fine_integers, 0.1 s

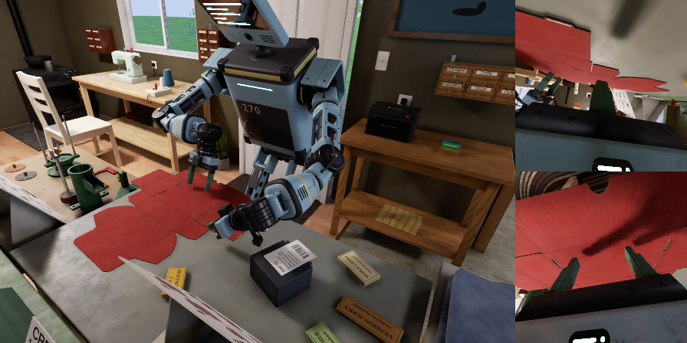R 453 -49 828, 37 0 -93, -1 100 -1, 83. L 624 188 854, 0 -82 -58, 100 0 0, 0. Base. Camera 1112 695 1424, -72 -51 -48, -58 81 2
45329,-4864,82834,-141,27584,-57,8300,62380,18770,85425,16501,16436,-8514,0,0,0,0

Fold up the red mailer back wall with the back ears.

45350,-4854,82668,-148,27582,-38,8300,62503,18714,85369,16409,16461,-8476,0,-1,0,-4
